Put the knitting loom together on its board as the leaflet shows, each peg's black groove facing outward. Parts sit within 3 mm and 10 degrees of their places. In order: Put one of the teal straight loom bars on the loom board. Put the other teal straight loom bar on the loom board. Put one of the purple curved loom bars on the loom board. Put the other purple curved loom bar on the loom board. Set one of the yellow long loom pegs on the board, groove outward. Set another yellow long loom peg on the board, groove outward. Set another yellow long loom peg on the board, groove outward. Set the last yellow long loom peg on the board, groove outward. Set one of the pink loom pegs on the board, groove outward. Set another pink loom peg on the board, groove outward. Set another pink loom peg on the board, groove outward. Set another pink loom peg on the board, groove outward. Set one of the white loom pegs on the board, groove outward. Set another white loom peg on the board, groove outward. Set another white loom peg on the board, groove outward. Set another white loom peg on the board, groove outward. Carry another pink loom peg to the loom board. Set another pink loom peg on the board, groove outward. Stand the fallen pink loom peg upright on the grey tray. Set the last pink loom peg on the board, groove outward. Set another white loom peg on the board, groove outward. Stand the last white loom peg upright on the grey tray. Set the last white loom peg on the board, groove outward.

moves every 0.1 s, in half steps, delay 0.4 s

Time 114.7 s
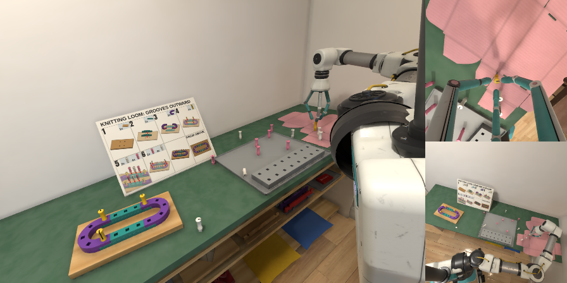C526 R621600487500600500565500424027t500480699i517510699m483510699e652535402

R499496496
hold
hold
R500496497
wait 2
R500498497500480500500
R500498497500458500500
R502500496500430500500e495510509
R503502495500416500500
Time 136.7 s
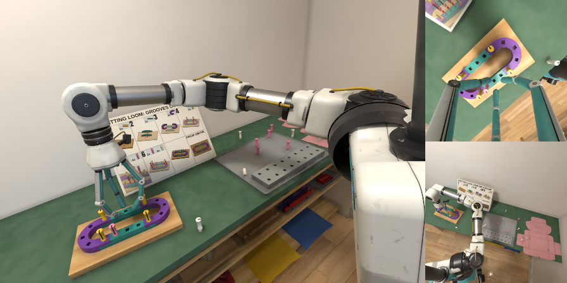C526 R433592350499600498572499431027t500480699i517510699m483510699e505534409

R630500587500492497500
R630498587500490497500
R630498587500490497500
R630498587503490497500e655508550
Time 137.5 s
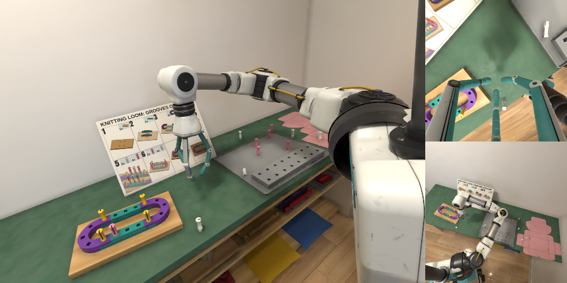C526 R479592381499600498579500439027t500480699i517510699m483510699e551539437

R629498585502492499500
R627496586502490499500
R630498587502490499500
R629496588503490497500
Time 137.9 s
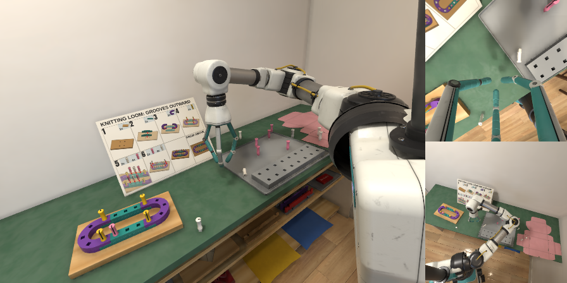C526 R501592397499600498583500444027t500480699i517510699m483510699e580541441

R629498585503490497500
R629498585503490497500e644510429
R629498585502492499500e630514422
R627496586502492499500
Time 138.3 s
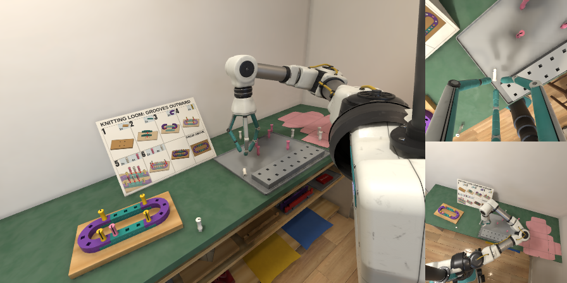C526 R524592412499600498586500448027t500480699i517510699m483510699e611543434

R629498585502492499500e607498416
R623504582502490499500e595476415
R613516575502492499500e576468423
R586530556502494499500e555480441
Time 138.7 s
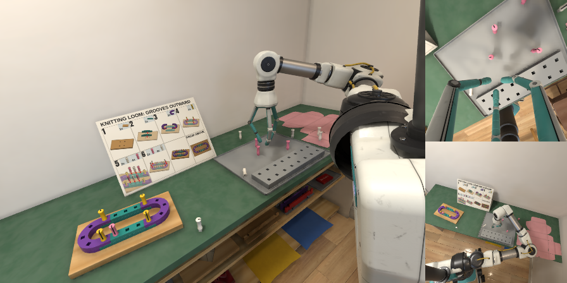C526 R546592428499600499588500453027t500480699i517510699m483510699e634545421

R548546533e530492464
R520544512e516500482
hold
hold
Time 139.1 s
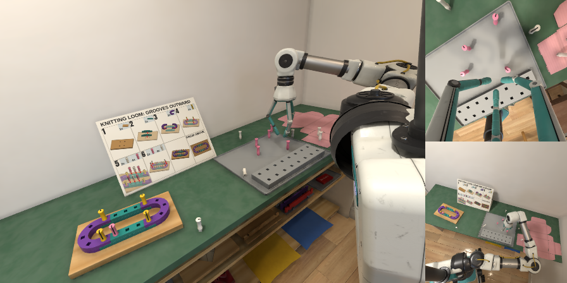C526 R567594442500600499591500458027t500480699i517510699m483510699e648541408

R500500497
hold
R500498497
R500502497500494500500
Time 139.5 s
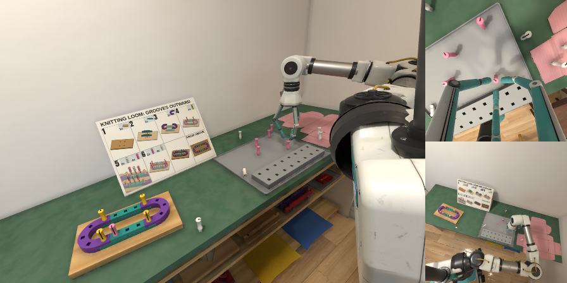C526 R571600445500600499591500459027t500480699i517510699m483510699e650541405

R499512496502484499500
R499526496502482499500
R500534497
R500530497t500505500i496498500m505498500
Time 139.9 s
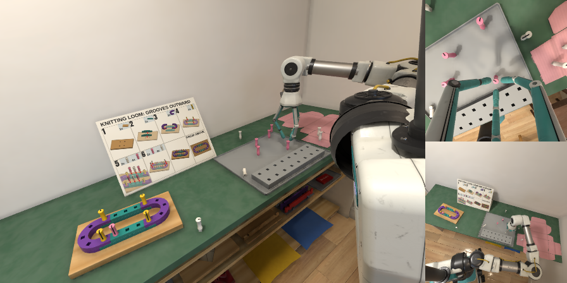C526 R571601445500600500591500459027t500480699i517510699m483510699e650541405

R502520499t500510500i491495500m509495500
Rt500503499i495498499m504498499
R500502497t500500501i499500500m501500500
R500500497t500503500i498499500m502499500
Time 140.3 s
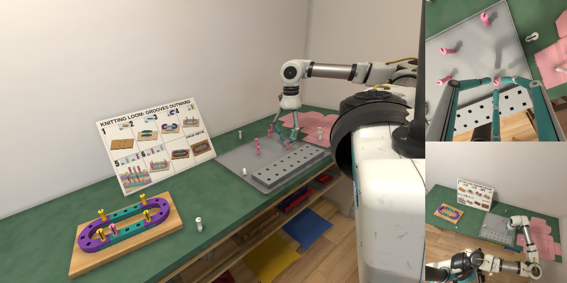C526 R571605445501600500594499466026t500480699i517510699m483510699e651541405

R500500497t500503499i497498499m504498499
R500500497t500507497i491494497m509494497
Rt500501500i499500500m501499500
Rt500505500i495498499m505497499
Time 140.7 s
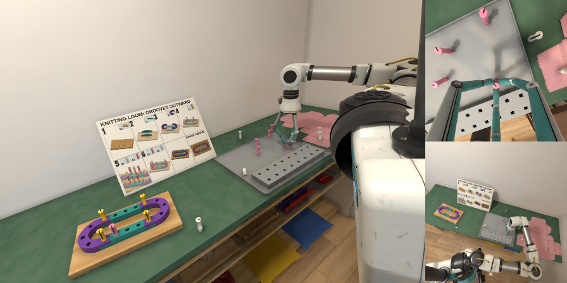C526 R571607445500600500594500467015t500486699i512507699m488507699e651541405

Rt500509498i490495497m510495497
Rt500509497i489493496m511493496
Rm511493495
R497484497
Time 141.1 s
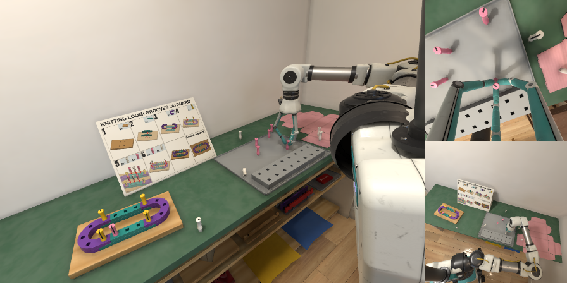C526 R571608445500600500594500466009t500489699i510506699m491505699e651541405

R495462494e495506507
R473438483500502500500
R441428464500504500500
R405436446500508500500
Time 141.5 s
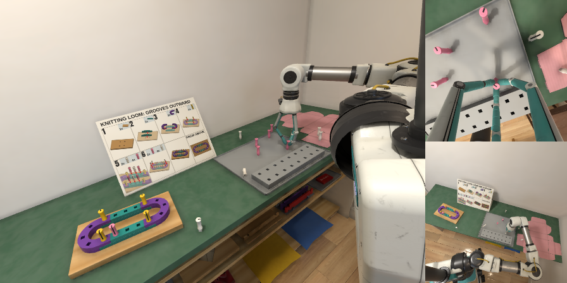C526 R571608445500600500594500466007t500490699i509505699m492505699e651541405

R381454433500510500500
R371472428497512500500
R368482423497514500500
R365486423497514500500
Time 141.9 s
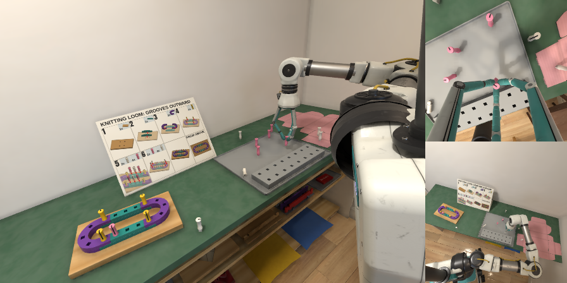C526 R565598442500600500594500465007t500490699i509505699m492505699e645541411

R365488423500514500500
R366488422500514500500
R366488422498514501500e346512556
R368488423498514501500e343506543
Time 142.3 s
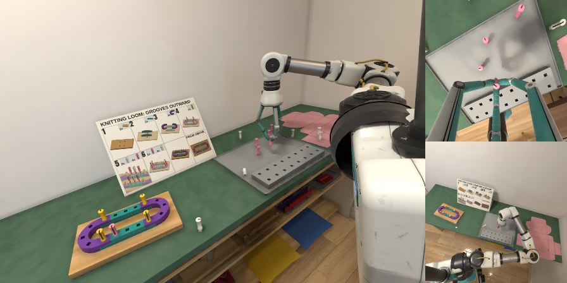C526 R543594430501600499591499458007t500490699i509505699m492505699e625542427

R366488425498512501500e340500530
R368488423500512500500e338502519
R366488422498514501500e343498506
R366488422498514501500e349484494
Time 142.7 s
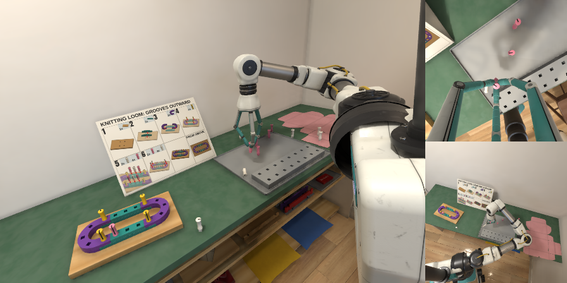C526 R519592417501600499587499451007t500490699i509505699m492505699e597545438

R368488423498514501500e355472483
R368488423500512500500e360466474
R366488424501512502500e368458464
R366488424500514503500e371464455
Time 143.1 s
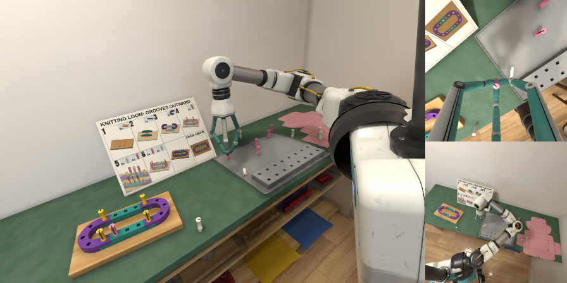C526 R496590404501600498583498444007t500490699i509505699m492505699e568544440

R366488424500514503500e373472445
R368490423498514501500
R368490423498512501500
R368488423500512503500
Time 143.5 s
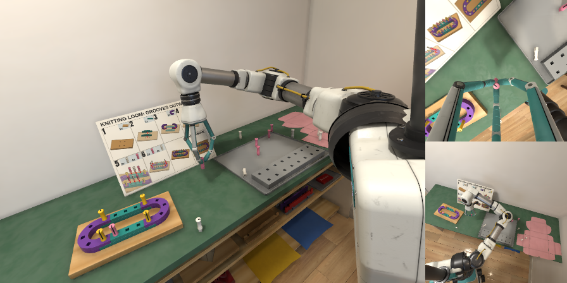C526 R472589391502600498578497438007t500490699i509505699m492505699e542536434

R368488423501514502500
R368490423501514502500m509493496
R368494423501514502500
R373508427500512503500
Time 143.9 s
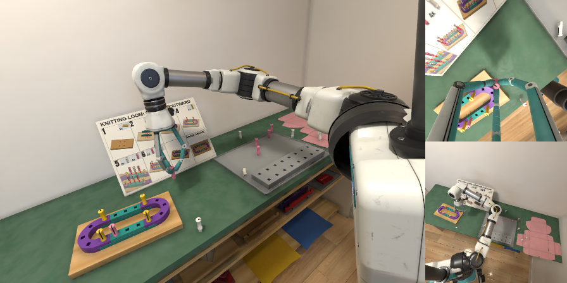C526 R448587379502600497573496432007t500490699i509505699m492505699e520533422

R384528433500512503500
R411548450
R446558470500506503500
R478550487
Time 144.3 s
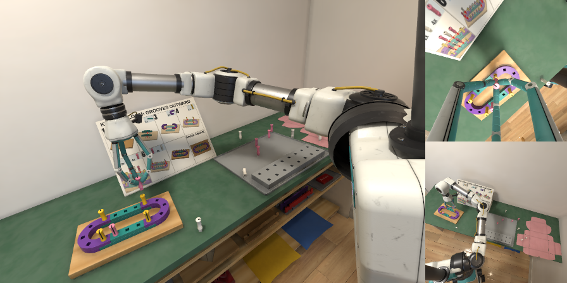C526 R425586366502600496567496426007t500490699i509505699m492505699e500531402

R495530497
hold
R502500499501500502500i490492495
hold
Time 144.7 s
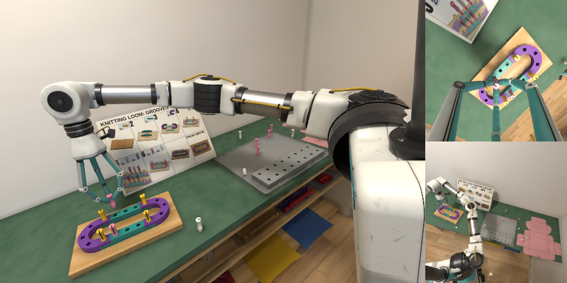C526 R410594358502600496563495423007t500490699i509505699m492505699e492535391

hold
R502500496
R502506496502504499500
R502510496502508499500
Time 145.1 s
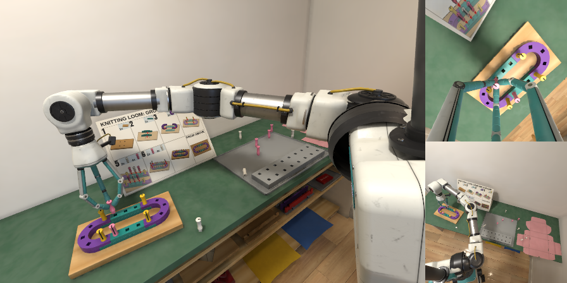C526 R410597358501600496563496423007t500490699i509505699m492505699e492536392

R502512496502508499500
R502512496
R502510496
R502510496
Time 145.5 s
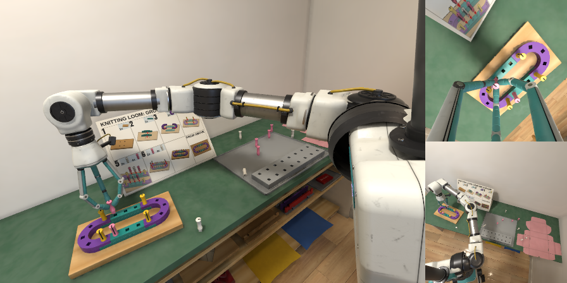C526 R410598358501600496562496422007t500490699i509505699m492505699e492536391

R502510499
R502510499
R502510499
hold
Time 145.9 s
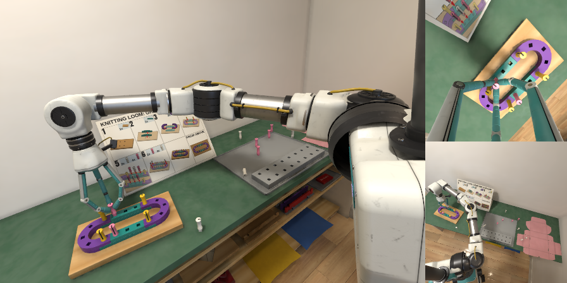C526 R410600357502600497560496420007t500490699i509505699m492505699e492537391

hold
Rt500507498i492494497m508494497
Rt500503499i497497499m503498499
Rt500499500i501500500m499500500
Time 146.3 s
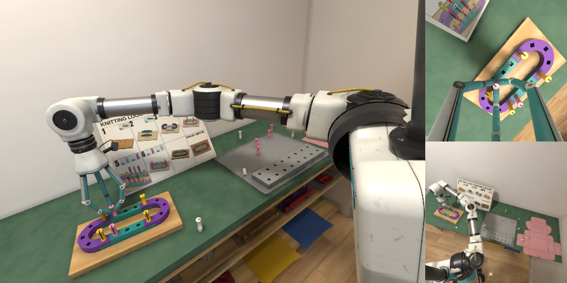C526 R410602357502600497560496420007t500490699i509505698m492505699e492538392

Rt500499500i501501500m499501500
Rt500498500i501501500m499501500
Rt500498500i502501500m498501500
Rt500496500i503502500m497502500
Ri503501500m497502500
Rt500497500i502501500m497501500
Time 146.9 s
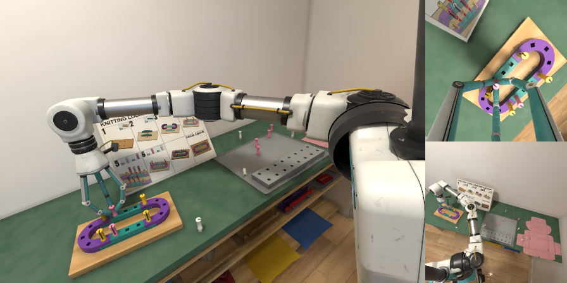C526 R410602358502600497560496420011t500488699i510506699m490506699e492538392

Ri502501500m498501500
R502496496
R503476497
R506452500t500497500i502501500m498501500
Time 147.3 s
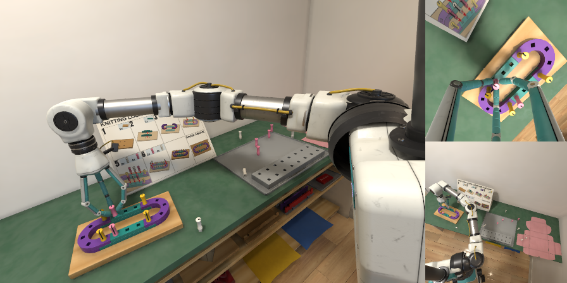C526 R410602357502600497560496420020t500483699i514508699m486508699e492538392

R534438519500502500500m497501500
R569442541500504500500
R602462566502506499500
R624480579502508499500
R633492584502510499500
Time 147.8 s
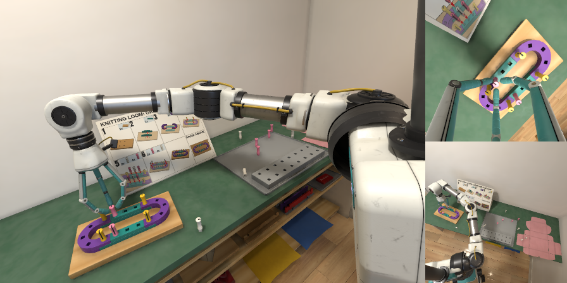C526 R411596358502600497560496420025t500481699i516509699m484509699e493535393

R637496586500510500500i501501500
R637498586502508499500
R639498584500508497500
R639498584500508497500
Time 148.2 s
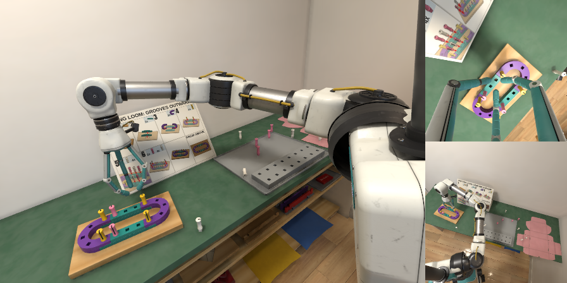C526 R431592371501600498556498417026t500480699i516509699m483510699e509534413

R637498586500510497500e640508570
R637498586500508497500
R637498586502508499500
R637498586502508499500
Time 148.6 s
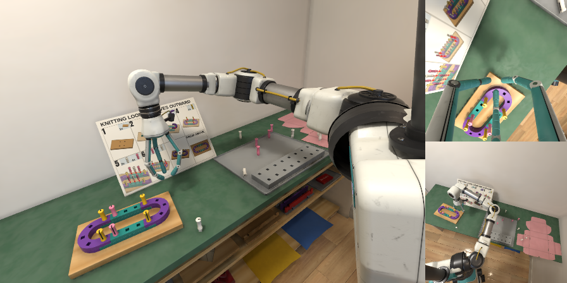C526 R454592386500600498552498414027t500480699i517510699m483510699e531536429

R637498586502508499500
R637498586500510497500
R637498586500508497500
R636496584502508499500
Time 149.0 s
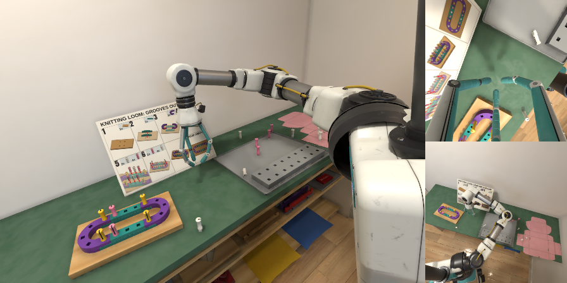C526 R478592402500600499547499412027t500480699i517510699m483510699e558538439

R636496584502508499500
R636498584502510499500
R636498584502510499500
R628508581502508499500
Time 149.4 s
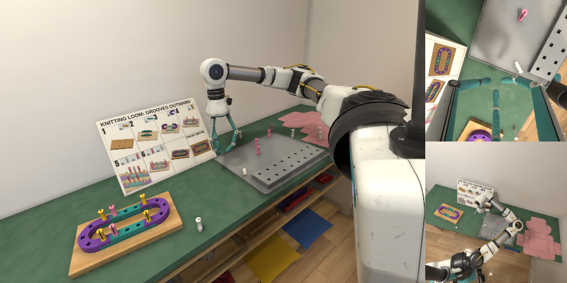C526 R502592417500600499543499410027t500480699i517510699m483510699e586541440

R614518571502506499500
R581536550502504499500
R546548527
R516540507502502499500
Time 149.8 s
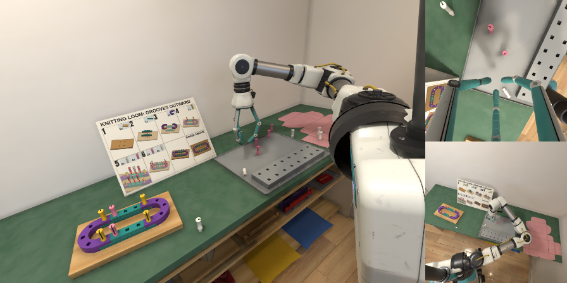C526 R526592432499600499537499407027t500480699i517510699m483510699e612543434

R503522500
hold
hold
hold
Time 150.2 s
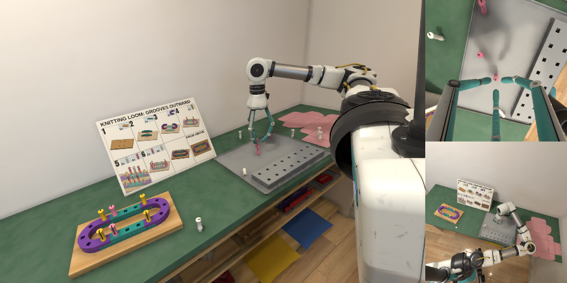C526 R537599439500600499536499407027t500480699i517510699m483510699e623544428

R500508497500490500500
R500518497500482500500
R500530497500484500500
R500534497t500502500i499499500m502499500
R500526497t500507500i494496500m507496500
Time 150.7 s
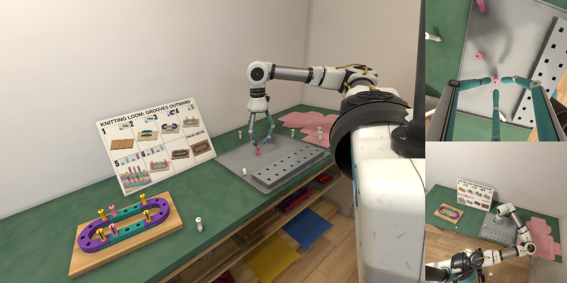C526 R537601439500600500535500406027t500480699i517510699m483510699e623544428

R500514497t500501500i499499500m501500500
R500504497t500504499i494496498m506497498
Rt500501500i499500500m502499500
R500500497t500503501i497499501
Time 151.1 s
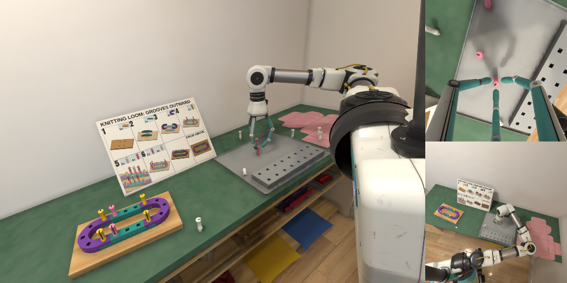C526 R537606439500600500543500410025t500481699i517510699m484509699e624544428

Rt500503501i499499501m502499501
Rt500504500i497498500m503498500
R500498497t500502499m502499499
Rt500506498i493496498m506496498
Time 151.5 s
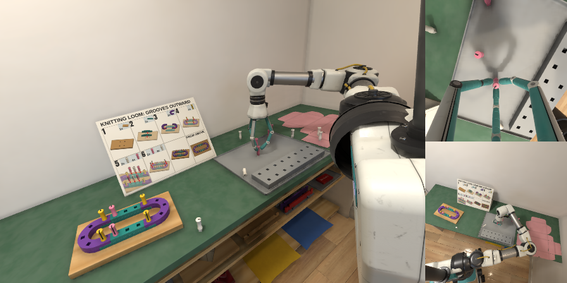C526 R537607439500600500543500410014t500486699i512507698m489506699e624544428

Rt500509496i488493495m511493495
Rt500509497
R500492497m511494496
R500472497
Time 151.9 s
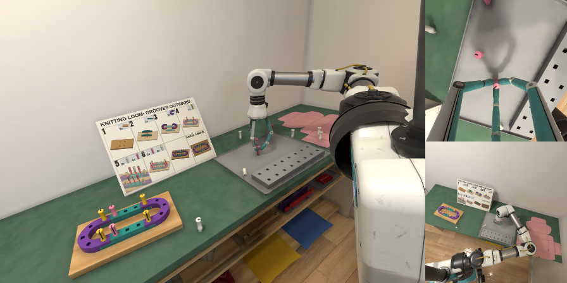C526 R536608439500600500543500410010t500489699i510506699m490505699e624544428

R499448496502498499500
R488432486502492499500
R471430472500484500500
R441446445500470500500
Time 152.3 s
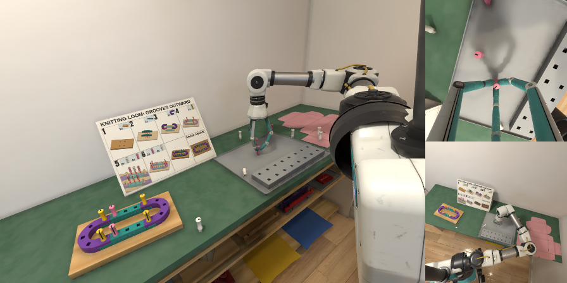C526 R536607439500600500543500410007t500490698i509505699m491505699e624544428

R415464420500458500500
R394478401502448499500e387490545
R387484394502444499500e373484541
R386484392502442499500e362482535
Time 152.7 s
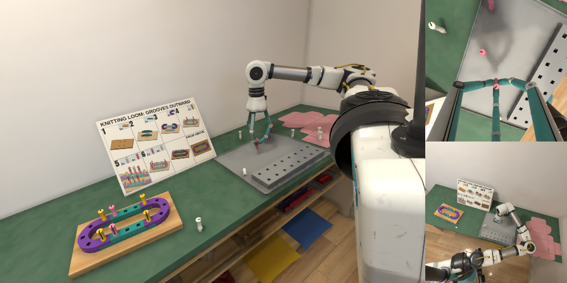C526 R534597437500600500548500412007t500490698i509505699m491505699e618544431

R387484394500442500500e356480524
R387486394499442498500
R387484394500442500500
R389486392500442500500
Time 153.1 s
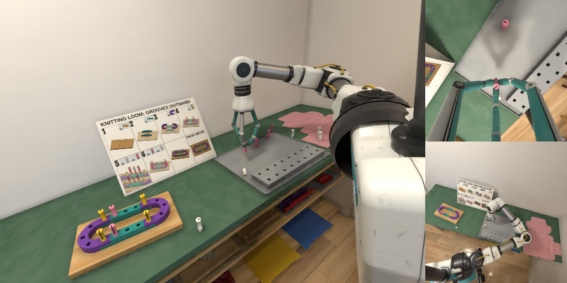C526 R518593423500600501569500428007t500490698i509505699m491505699e602542437

R387486394500442500500
R387486394500442500500e353484472
R387484394500442500500
R387484394500442500500
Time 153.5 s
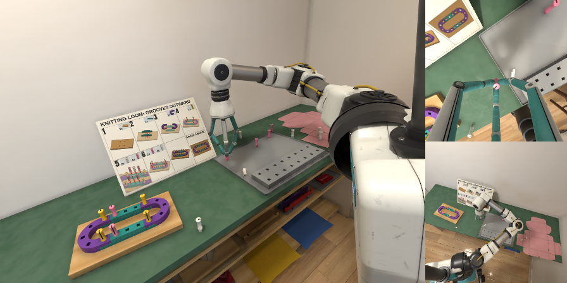C526 R498591405501600501590499456007t500490698i509505699m491505699e575539440

R389486392498442501500e366482440
R387488394498444501500e377464431
R388486395500444500500e383462423
R388484395500442500500e385470413
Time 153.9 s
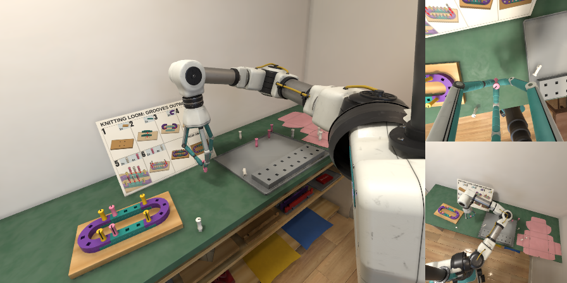C526 R476589385502600502600498495007t500490698i509505699m491505699e540535433

R390486394500442500500
R391488395498444501500
R399494402498448501500
R423518427498460501500
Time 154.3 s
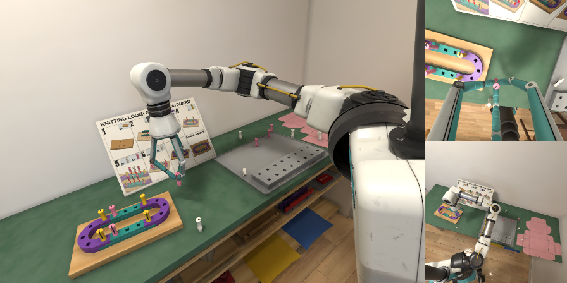C526 R456587367502600502596497529007t500490698i509505699m492505699e518529420

R450544453500474503500
R476560478500488503500
R492558491
R500540497
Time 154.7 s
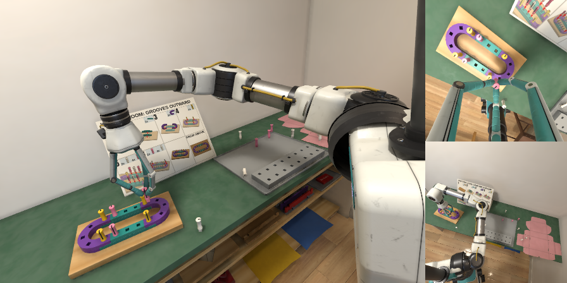C526 R437585350503600502581496559007t500490699i509505699m492505699e501528403

hold
hold
hold
R502500496
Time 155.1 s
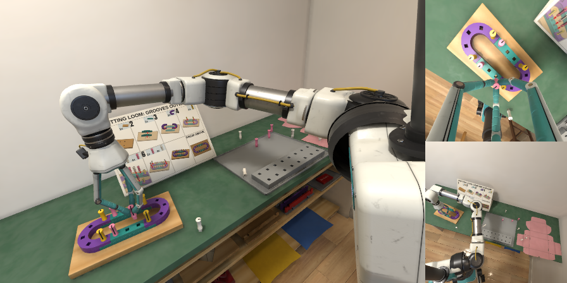C526 R432595346502600502576497565007t500490699i509505699m492505699e499533401

R500504497
R500508497499498498500
R500510497
R503512497499498498500
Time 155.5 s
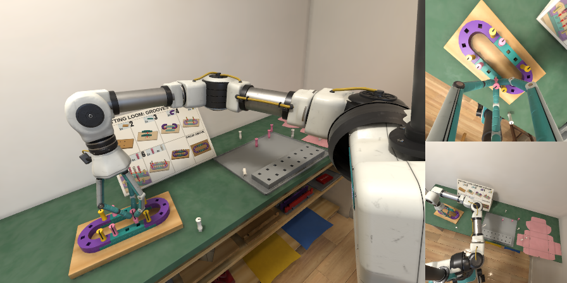C526 R432597346501600502576497565007t500490699i509505699m492505699e499533401

R503510497t500507498i489493495
R503510497
R500510497
R500512497
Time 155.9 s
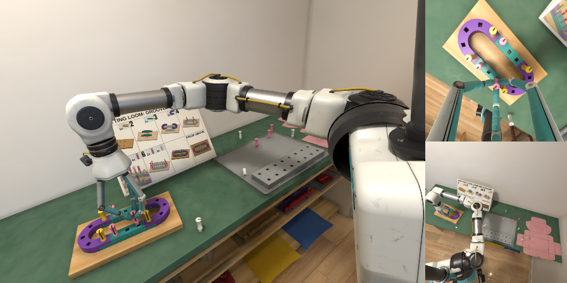C526 R432599346502600501575497566007t500490699i509505699m492505699e499535401

R500510497
R500508497
hold
hold
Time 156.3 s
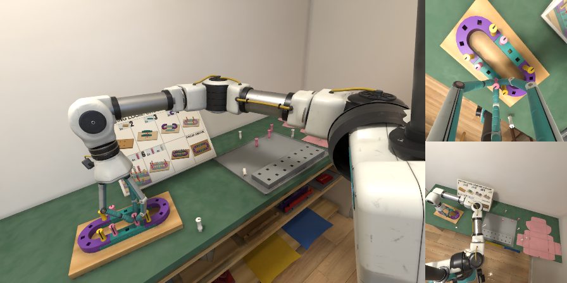C526 R432601346502600501575497566007t500490699i509505698m492505699e499536402

hold
Rt500505498i493495497m508496497
Rt500501499i498499499m502499499
Rt500499500i501500500m499500500
